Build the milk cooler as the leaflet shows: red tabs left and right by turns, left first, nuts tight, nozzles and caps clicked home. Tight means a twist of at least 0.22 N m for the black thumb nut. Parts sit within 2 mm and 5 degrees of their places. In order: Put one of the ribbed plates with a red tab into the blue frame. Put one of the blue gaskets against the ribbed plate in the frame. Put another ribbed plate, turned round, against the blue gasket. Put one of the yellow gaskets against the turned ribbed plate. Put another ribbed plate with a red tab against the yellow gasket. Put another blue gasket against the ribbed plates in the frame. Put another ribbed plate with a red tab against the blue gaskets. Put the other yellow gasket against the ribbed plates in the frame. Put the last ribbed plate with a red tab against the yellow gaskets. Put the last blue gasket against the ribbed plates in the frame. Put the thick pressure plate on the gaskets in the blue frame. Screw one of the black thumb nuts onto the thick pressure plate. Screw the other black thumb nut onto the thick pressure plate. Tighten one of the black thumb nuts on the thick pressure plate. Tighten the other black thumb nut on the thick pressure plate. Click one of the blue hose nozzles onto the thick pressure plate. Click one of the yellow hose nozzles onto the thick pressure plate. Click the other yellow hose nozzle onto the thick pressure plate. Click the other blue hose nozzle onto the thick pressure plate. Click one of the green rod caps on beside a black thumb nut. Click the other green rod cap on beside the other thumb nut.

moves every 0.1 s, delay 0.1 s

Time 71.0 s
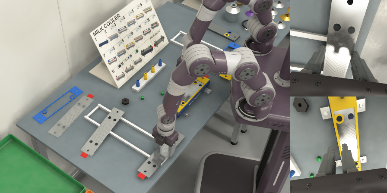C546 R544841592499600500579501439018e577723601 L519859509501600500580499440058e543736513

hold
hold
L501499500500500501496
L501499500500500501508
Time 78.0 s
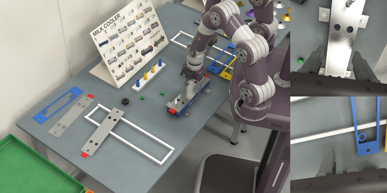C546 R571849650499600500577500436018e586725639 L551848589500600499578499437065e569728564

B509525450
B510529442
B512532434
B513534429
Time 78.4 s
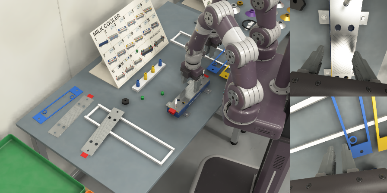C546 R578849648499600500567501426018e591725635 L549848590500600499567499426065e563728564

B514536426
B514537423
R500499499 B515538421
B515538421
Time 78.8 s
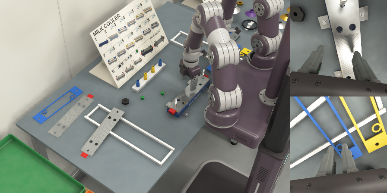C546 R588849643499600500549501413018e598725628 L547848594500600499549499413065e555728565

B514537424
B513535427
B513533431
B511530438
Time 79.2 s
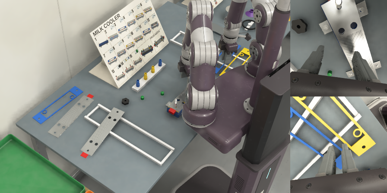C546 R597849636499600500527501404018e603725619 L545848597500600499528499404065e546728568

B510527446
B508522455
B506518464
B504513473
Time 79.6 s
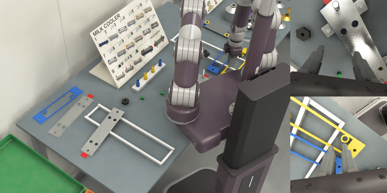C546 R602849630500600501510501401018e605725612 L544848601500600499511499401065e541728571

B503508484
hold
hold
hold
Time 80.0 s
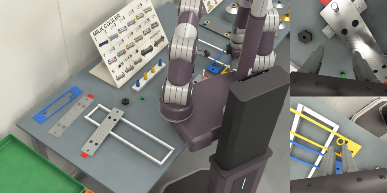C546 R603849628500600501505501400018e606724610 L544848602500600499506499400065e539728572

hold
hold
R497500507500494500500
R495501517500486500497
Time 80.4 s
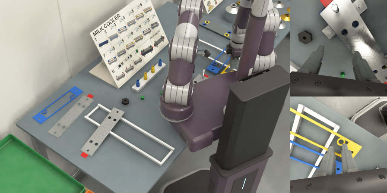C546 R604849628499600500505500400018e606725610 L545848602499600499506499400065e539728572

R492502527500479500500
R490502535501473500500
R488503542501467500500
R487504544501465500500
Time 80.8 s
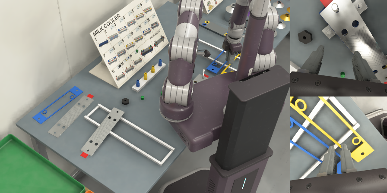C546 R601850640500600500535500406015e604728615 L545848602499600499506499400065e539728572

R488504541501468500500
R490504534501473500500
R493506523501481500500
R496507512501489500500
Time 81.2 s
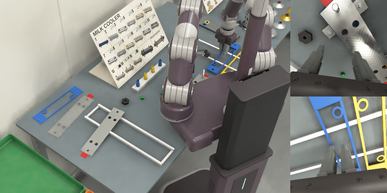C546 R596852658500600500574500433015e601735623 L545848602499600499506499400065e539728572

R498504505
hold
hold
hold
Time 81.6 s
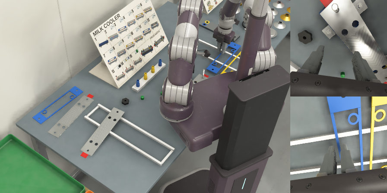C546 R595854661500600500580500441015e600738625 L545848602499600499506499400065e539728572

R500503498 L489500495500505500500
R500507498 L476500490500511500500
R500508499501500501500 L462500485500518500500
R500506499 L451501482500523500500
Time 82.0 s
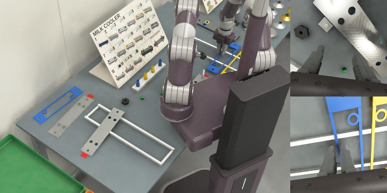C546 R595857661500600500580500441015e600739626 L538849599500600499494499400065e536727572

L445502480500525500500
R499500499500500500485 L442501479500527501500
L441501477500527501500
R500497499 L442501477500527501503
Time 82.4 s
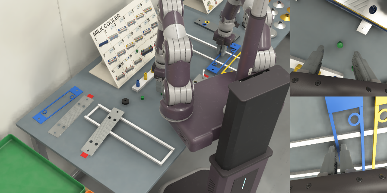C546 R595858661499600501580501440005e601741627 L514849591501600500456500410065e520726569

R500488498 L441501478500528502500
R498477496 L441501478500528502500
R491466486 L441501477499527501500
R483460476 L440501477499527501500
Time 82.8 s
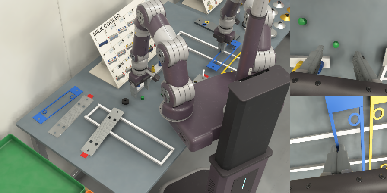C546 R594852660499600501580501440005e601737624 L489850582501600500424501435068e503726563

R477459468 L440501476500527502500
R474462463 L441501477500528502500
R471473458 L442501478499528502500
R468486453 L442501478499527502500
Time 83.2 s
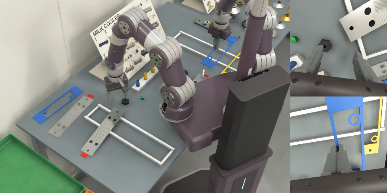C546 R583835646500600502580502440005e597722610 L464851572502600500404502472068e487729555

R466494451 L441501478499527501500
R466498451499501500500 L441500478499528501500
R466500450 L442500478500528502500
R465500450 L443501479500527502500
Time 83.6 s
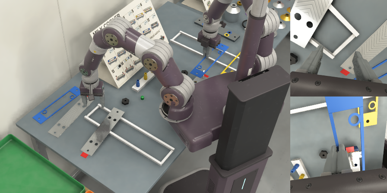C546 R568833625501600502580501440005e590716596 L438852563502600500401502514068e474735547

R466499450 L447501480500525501500
R467500451 L453501482500523501500
R469501454 L466504487499516502500
R473501459 L480507493499510502500
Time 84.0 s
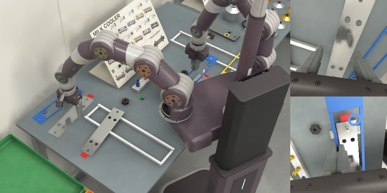C546 R553833604500600502580501440005e582715585 L417853554502600500412502547068e463744541

R480503470 L491505497
R488505481498501501500 L498501499500501501500
R495503490
hold
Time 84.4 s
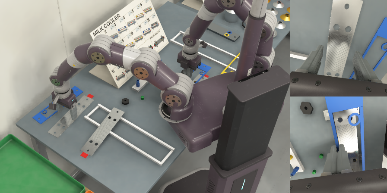C546 R545834593500600501579501439005e577716579 L413855553501600499415501553068e460748540

R501500499
hold
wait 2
R502500500 L502498501
R503500500
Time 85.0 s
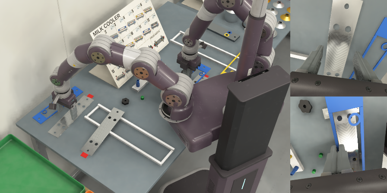C546 R545835593500600500579500439005e576717579 L413855553501600499415501553068e460748540

hold
L502499500
hold
hold
R501504500501500501500
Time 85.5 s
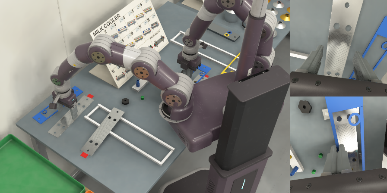C546 R545835593500600500579500439005e576717579 L413855554501600499415501553068e460748540

R501510499
R501516499500499501500
R501520500
R501520500
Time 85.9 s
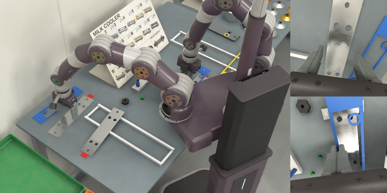C546 R545839593499600501580501439005e573719580 L413855554501600499415501553068e460748540

R501516500
R501509499
hold
hold
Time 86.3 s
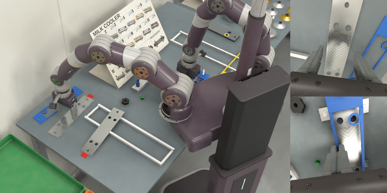C546 R545846593499600501580501440005e568724582 L413855554501600499415501553068e460748540

hold
L501508500
L502517500
L502517500
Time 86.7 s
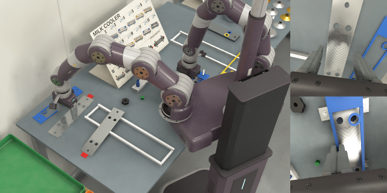C546 R545846593498600501580502440005e568724582 L413857554501600499415501553068e460749540

L502512499
L501506499
hold
hold
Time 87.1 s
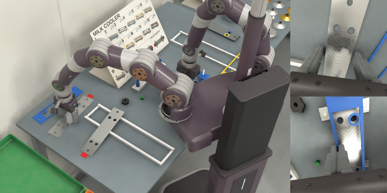C546 R545846593498600501580502440005e568724582 L413862554501600499415501553067e458753541

hold
L501499500500500500497
hold
L501499500500500500497
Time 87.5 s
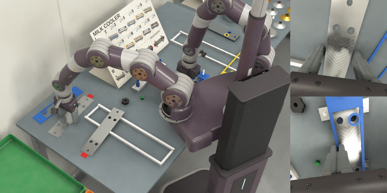C546 R545846593498600501580502440005e568724582 L413863554501600500415501553064e458753541

hold
L501499499500500500497
hold
L501499499500500500497
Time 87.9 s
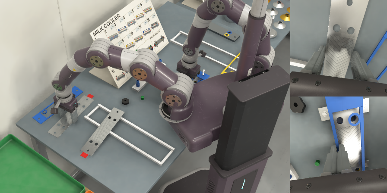C546 R545846593498600501580502440005e568724582 L413863554501600499415501553058e458753541

hold
hold
L502499500500500500496
L502499500500500500508
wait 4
R502504500 L501489500500500500490
R502509500 L504479500
R502509500 L517473503
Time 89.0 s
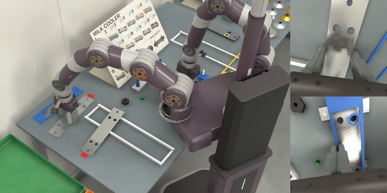C546 R545847593499600501580502440005e568725583 L414861554501600499415501553058e459752541

R502506500 L534473506
R502503500 L547478509500501500500
R501501500500500501510 L554484511
R501500499500500500506 L557488511500502499500
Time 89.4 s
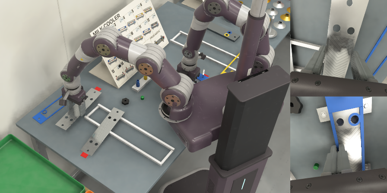C546 R545850593499600501580502440005e566727584 L426851556500600499415500553058e467739542

R501497500500501500500 L557489511
R503489502500504500500 L557490511
R507481505500509500500 L557490511501501499500
R515476511500521500500 L558490511501502499500
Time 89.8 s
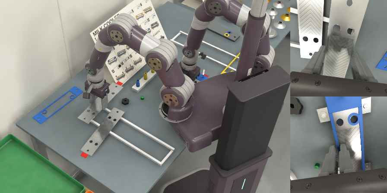C546 R545849593499600501578501438011e567726583 L450847561500600499416500554058e480728546

R523474517500532500500 L558490511
R528474522500540500500 L558490512500501499500
R531476525500545500504 L558490512
R532484526500546500500 L558491511500502499500
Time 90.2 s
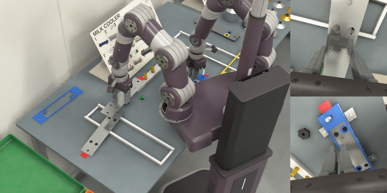C546 R554838600498600501544502410011e579717584 L474843566499600499417500556058e495721549

R532493526500546499500 L558491511
R532499525499547499500 L558491512
R532503525500547499500 L558491512501501498500
R532508525500546499500 L558490511501502498500
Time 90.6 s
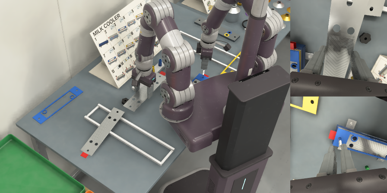C546 R567834612498600500476500403015e589714589 L499839572498600499418499557058e511716552

R532513526500546499500 L558490510
R532516526500547499500 L559491511500502498500
R532516525501546499500 L558493511
R532517525501546499500 L553496510
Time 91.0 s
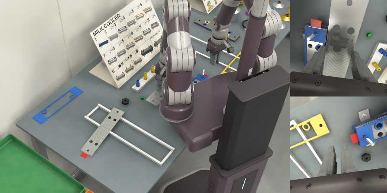C546 R581839623498600500419499442015e594718599 L523836577498600499419499559058e526713551

R531517525501546499500 L547498508500501498500
R531517525500546499500 L536499507
R530516525500545499500 L523499504
R527515522501541499500 L511499502
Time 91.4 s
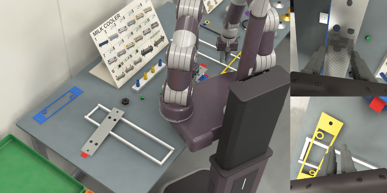C546 R595846634499600500400499507015e601724610 L543835581498600499420499560058e536714553

R523514518501535499500
R516514513501525499500
R510512508501515499500
R505507503501507499500
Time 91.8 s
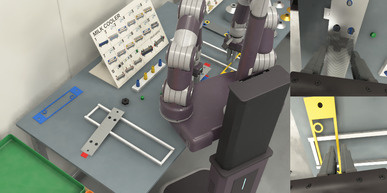C546 R604853643499600500417499555015e607731618 L546835581499600499420500560058e538715553

hold
hold
hold
hold
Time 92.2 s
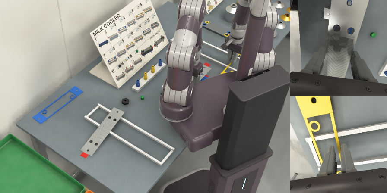C546 R606855644500600501420499561015e607732619 L546835581499600499420500560058e538715553

hold
R499499499 L499499498
R498499498
hold
hold
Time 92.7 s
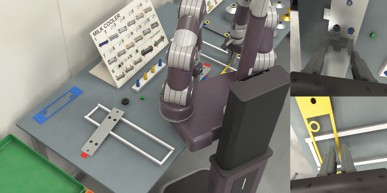C546 R605855644500600501420499561015e607732619 L545835581499600499420500560058e537715553

hold
L500505499
L499511499
L499515499
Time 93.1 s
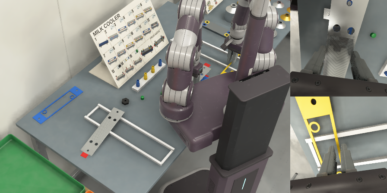C546 R605855644500600501420499560015e607732619 L545836581499600499420500560058e538715554

L500518499
L500519498
L500517498
R500498499 L499510499
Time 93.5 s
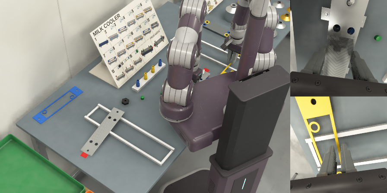C546 R605855644500600501420499560015e607732619 L545845581499600499420500560058e540721561

hold
L500499498
hold
L500499498
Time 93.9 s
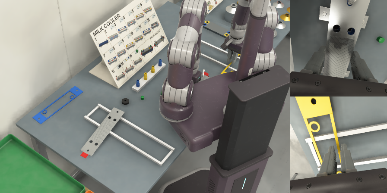C546 R605855644500600501420499560015e607732619 L545847581499600499420500560058e540723563

L500503499
L500506499
L499506499
L499505498
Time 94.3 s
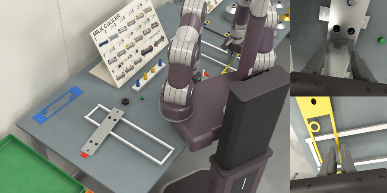C546 R605855644500600501420499560015e607732619 L545849581500600499420500560058e541724564

L499503498
hold
hold
R500503499 L499500498499501500510
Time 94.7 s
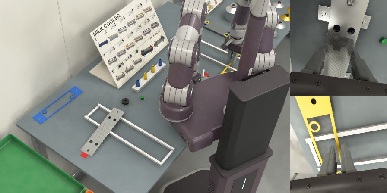C546 R605855644500600501420499560015e607732619 L545851581500600500420500560058e541725565

R500506499 L499498498500500500507
R500507499 L496490498
R500506498 L490481496
R500503498 L476475493
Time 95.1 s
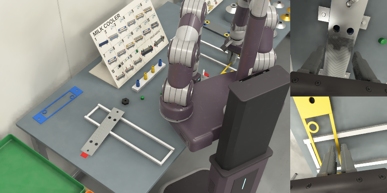C546 R606857644500600501420499560015e607734620 L545849581500600500420500560065e540724564

R500500498500500500485 L461473489
L452474486499499501500
R499497498 L448478485499499501503
R498489498 L445490484500499501500
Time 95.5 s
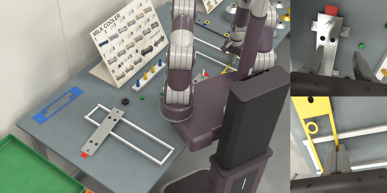C546 R606858644500600501420499560005e607735621 L530838577501600500420501560065e529715553

R496479494 L443501482500498501500
R487475482 L443507480
R476475469 L443509479499498502500
R469476461 L443510476
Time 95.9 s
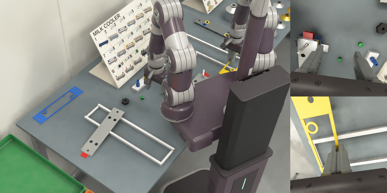C546 R603851640500600501420499561005e605729615 L507837570502600500419502558068e515714548

R466477458 L444510475500499502500
R464478458 L445510473500498502500
R463479459 L447511472499498503500
R461480460 L449512469499498502500
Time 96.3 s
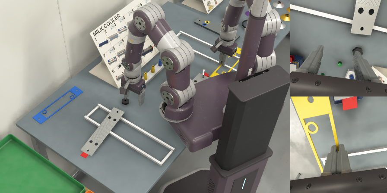C546 R588841623501600502420499561005e597719600 L483841560503600501417502556068e499718545

R459482462 L451512467499498502500
R457489462 L454514463499498502500
R455496463 L459515460499497502500
R453499464 L466516459
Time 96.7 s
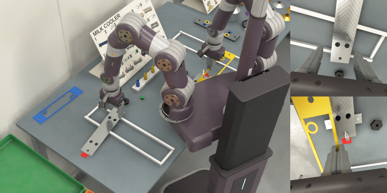C546 R570834607501600502420499561005e590713586 L462847546502600501416501554068e484724537

R453499466 L475516462499498501500
R456500470 L486516472
R460500475 L494514485499499501500
R470500482 L499508494
